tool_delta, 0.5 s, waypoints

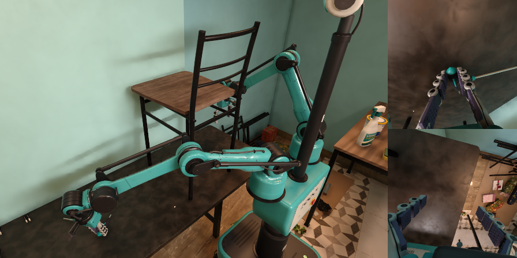R 195 781 1373, 0 100 0, 74 0 67, 116. L -386 873 601, 6 97 25, -97 0 24, 25. Camera 1675, 0 53 85, 100 0 0

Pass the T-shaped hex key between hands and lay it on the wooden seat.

R499500366500500500500 L466500370500500500475
